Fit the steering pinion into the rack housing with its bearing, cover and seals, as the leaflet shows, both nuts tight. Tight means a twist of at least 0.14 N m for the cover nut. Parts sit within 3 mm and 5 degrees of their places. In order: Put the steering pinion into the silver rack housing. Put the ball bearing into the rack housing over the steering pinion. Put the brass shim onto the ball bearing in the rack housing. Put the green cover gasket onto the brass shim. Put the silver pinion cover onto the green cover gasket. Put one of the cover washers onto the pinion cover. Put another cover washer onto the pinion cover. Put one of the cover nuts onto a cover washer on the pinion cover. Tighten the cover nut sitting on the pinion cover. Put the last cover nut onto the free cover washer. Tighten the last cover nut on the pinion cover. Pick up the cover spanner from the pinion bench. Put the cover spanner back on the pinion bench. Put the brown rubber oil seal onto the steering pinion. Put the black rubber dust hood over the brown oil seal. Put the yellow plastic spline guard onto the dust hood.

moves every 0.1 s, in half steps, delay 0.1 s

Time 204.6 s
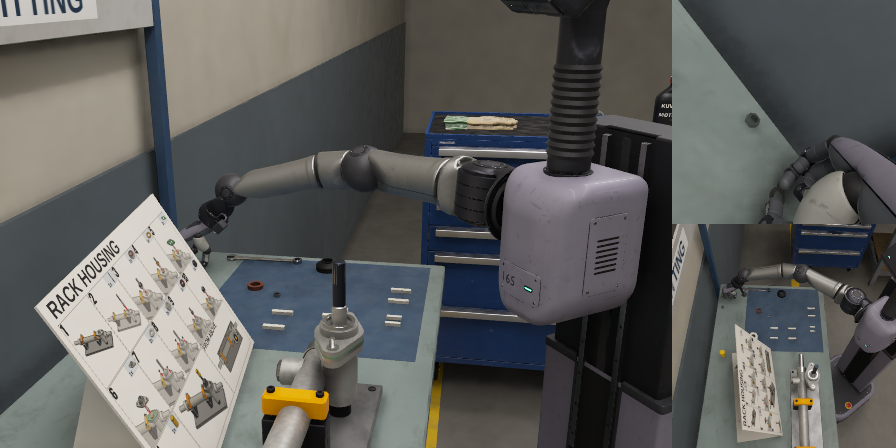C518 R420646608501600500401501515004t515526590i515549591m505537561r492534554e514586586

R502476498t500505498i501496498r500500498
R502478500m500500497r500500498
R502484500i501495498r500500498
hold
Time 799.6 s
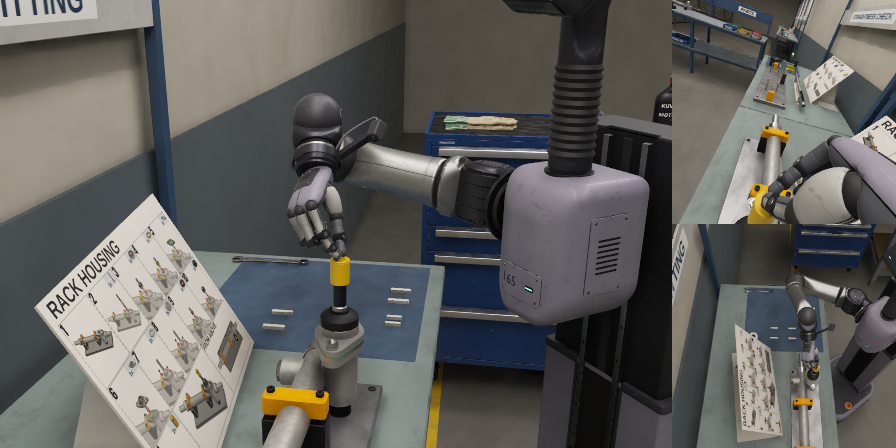C518 R500582464539588473446499416000t514535603i514546605m505536561r492534554e499576566

R504490500t499496501i500502500m500500501r500500501
R502482502t499486502i499512501r500500502
R496474504t499492501i499507501m500500502
R491476511500504500500t500487500i499512500
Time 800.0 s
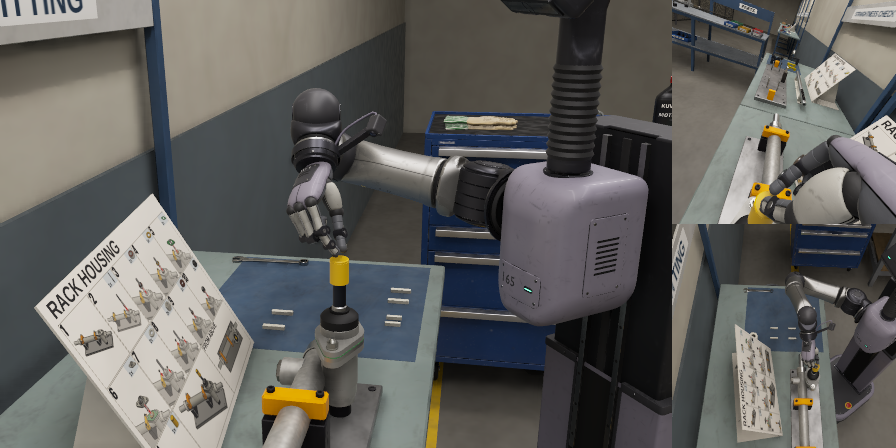C518 R500581465540588475446501416002t512528604i513551605m505536562r492534555e499575565

R486480521500508500500t500497500i499502500
R479482536500514500500t501490500i500509500
R474480548500518500500t500497500i500503500
R470478562502522500500t500489500i500511500
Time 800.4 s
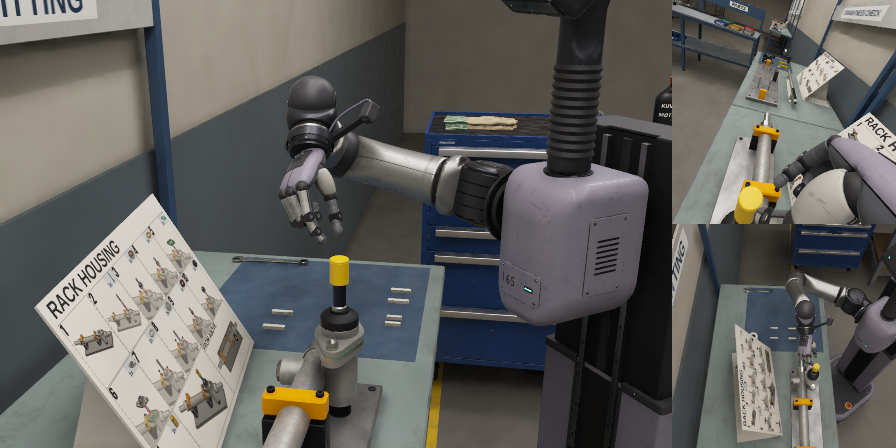C518 R496577469539588472441501419015t513520604i513559606m505536562r492534555e501574567

R471478572502524502500t500498500i500502500
R477482580502528502500t500491500i500509500
R482488585502528502500t500497500i500502500
R484494587504530502500t500489500i500510500
